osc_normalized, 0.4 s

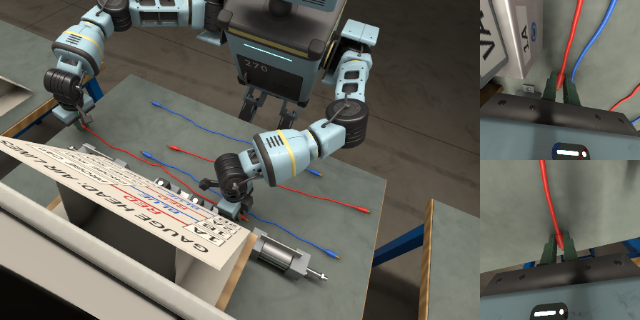R 583 -501 14, -1 -21 -98, 100 -7 1, 14. L 626 137 14, 1 20 -98, -100 7 0, 14. Base. Camera 920 220 739, -54 -19 -82, -43 90 8

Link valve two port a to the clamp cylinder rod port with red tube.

[-0.003, 0.114, 0.217, -0.001, 0.001, 0.199, 1.00, -0.008, 0.078, 0.207, 0.012, -0.006, -0.201, 0.99, 0.000, 0.000, 0.000]
